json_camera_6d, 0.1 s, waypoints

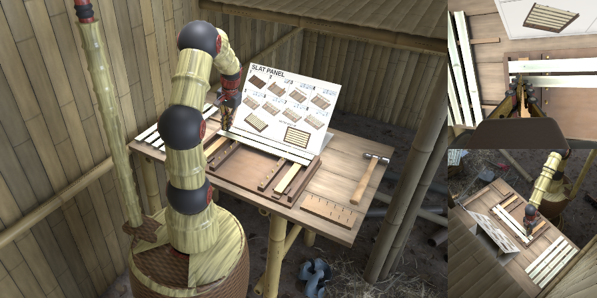R 14 -100 1517, -5 70 71, 83 42 -36, 2. Base. Camera 1713, -2 -80 -61
{"arm": {"position": [0.014, -0.100, 1.517], "rotation": [0.551, -0.575, 0.605, 0.833, 0.420, -0.360], "gripper": 0.002}, "base": [0.000, 0.000, 0.000]}

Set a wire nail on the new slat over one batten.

{"arm": {"position": [0.014, -0.094, 1.523], "rotation": [0.553, -0.559, 0.618, 0.831, 0.428, -0.356], "gripper": 0.000}, "base": [0.000, 0.000, 0.000]}
